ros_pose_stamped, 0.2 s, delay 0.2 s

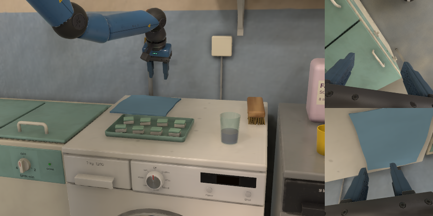R 298 -787 176, 33 -22 -92, 69 72 8, 45. L 577 -98 300, 0 0 -100, 0 100 0, 94. Camera -878 -138 498, 83 -46 -32, -50 -87 -3
right_pose: {position: {x: 0.2982, y: -0.7871, z: 0.1756}, orientation: {x: 0.373, y: 0.906, z: -0.038, w: 0.198}}
right_gripper: {position: 0.0447}
left_pose: {position: {x: 0.5771, y: -0.0976, z: 0.2997}, orientation: {x: 0.000, y: 1.000, z: 0.000, w: 0.000}}
left_gripper: {position: 0.0940}

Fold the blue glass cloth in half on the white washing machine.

right_pose: {position: {x: 0.2944, y: -0.8221, z: 0.1728}, orientation: {x: 0.407, y: 0.886, z: -0.046, w: 0.217}}
left_pose: {position: {x: 0.5770, y: -0.0980, z: 0.2997}, orientation: {x: 0.000, y: 1.000, z: 0.000, w: 0.000}}
